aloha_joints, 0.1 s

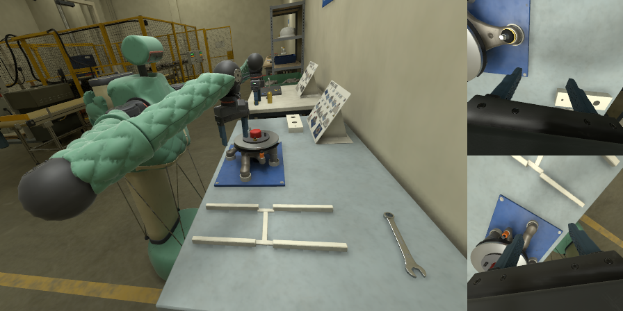R joints 94 68 -75 131 -77 103 -73, 555 -306 251, 0 0 -100, -67 -74 0, 80. L joints 91 60 -73 129 102 -103 -112, 572 244 243, 0 0 -100, 6 100 0, 80. Torso joints 565. Base. Camera 729 -973 535, -24 86 -45, 97 21 -12
[1.593, 1.041, -1.274, 2.259, 1.778, -1.802, -1.954, 0.73, 1.643, 1.180, -1.306, 2.283, -1.338, 1.800, -1.273, 0.73, 0.565, 0.000, 0.000, 0.000]

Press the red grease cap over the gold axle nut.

[1.592, 1.041, -1.275, 2.258, 1.777, -1.802, -1.955, 0.73, 1.635, 1.229, -1.294, 2.277, -1.341, 1.812, -1.327, 0.73, 0.565, 0.000, 0.000, 0.000]
